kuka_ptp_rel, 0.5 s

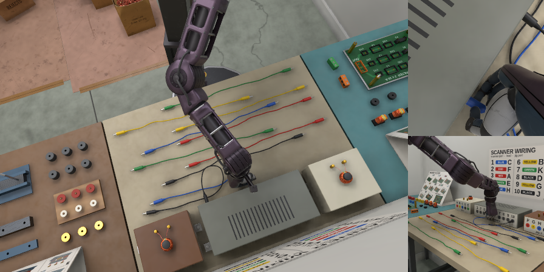R joints -35 40 45 70 56 -69 114, 157 -592 28, 66 13 -74, -69 -27 -67, 1, tips 12 29 89, 15 47 91, 5 38 53, -8 36 47, -19 35 43. Torso joints 789. Base. Camera 64 -792 965, -7 35 -93, 100 6 -5

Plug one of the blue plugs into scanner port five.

PTP_REL {A1 -0.34, A2 -0.43, A3 0.15, A4 0.47, A5 -0.10, A6 0.09, A7 0.06}
GRIP(0.0)
